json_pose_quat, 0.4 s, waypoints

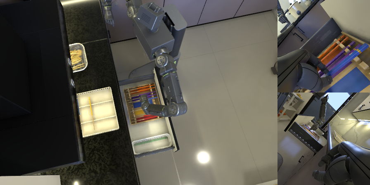R 203 -391 218, 9 33 -94, 25 91 34, 1, tips 19 27 105, 18 52 106, 4 29 64, -7 28 54, -17 30 50. L 234 261 58, -3 -12 -99, 23 97 -13, 0, tips 17 -33 103, 18 -50 106, 5 -29 64, -8 -28 55, -17 -30 49. Base. Camera 508 748 1847, -14 -30 -94, -90 44 -1
{"right": {"position": [0.203, -0.391, 0.218], "rotation": [0.024, 0.131, 0.976, 0.173], "gripper": 0.001, "thumb": [0.019, 0.027, 0.105], "index": [0.018, 0.052, 0.106], "middle": [0.004, 0.029, 0.064], "ring": [-0.007, 0.028, 0.054], "little": [-0.017, 0.030, 0.050]}, "left": {"position": [0.234, 0.261, 0.058], "rotation": [0.006, -0.114, -0.991, 0.063], "gripper": 0.000, "thumb": [0.017, -0.033, 0.103], "index": [0.018, -0.050, 0.106], "middle": [0.005, -0.029, 0.064], "ring": [-0.008, -0.028, 0.055], "little": [-0.017, -0.030, 0.049]}, "base": [0.000, 0.000, 0.000]}

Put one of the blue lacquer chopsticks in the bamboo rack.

{"right": {"position": [0.203, -0.392, 0.217], "rotation": [0.022, 0.132, 0.976, 0.170], "ring": [-0.007, 0.028, 0.055], "little": [-0.016, 0.029, 0.050]}, "left": {"position": [0.233, 0.264, 0.052], "rotation": [0.006, -0.104, -0.992, 0.066], "thumb": [0.017, -0.038, 0.102], "index": [0.017, -0.045, 0.104]}, "base": [0.000, -0.001, -0.001]}
